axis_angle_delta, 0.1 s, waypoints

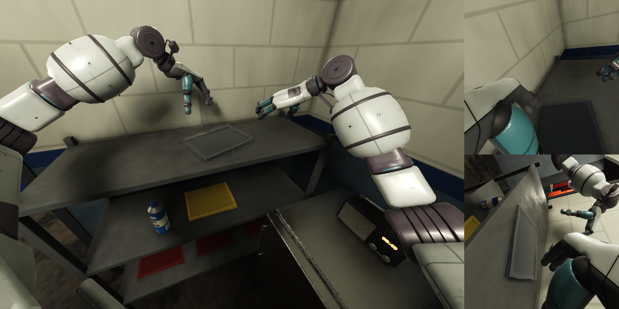R 774 146 1344, 56 40 -73, -51 85 7, 104, tips 21 -4 153, 30 120 155, 6 120 154. L 650 435 1384, 0 -25 -97, -100 5 -1, 119, tips 21 14 152, 30 -130 154, 6 -130 154. Head 25 33. Camera 118 38 1563, 76 35 -54, 42 -91 0

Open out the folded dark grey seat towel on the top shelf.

right position: 0.0 0.0 0.1; rotation: 0.60 0.68 -0.42 0.2; thumb: 0.0 0.1 0.0; index: 0.0 0.1 0.0; middle: 0.0 -0.1 0.0
left position: 0.4 -0.9 0.0; rotation: 0.89 -0.04 -0.45 2.5
head: -0.3 0.0
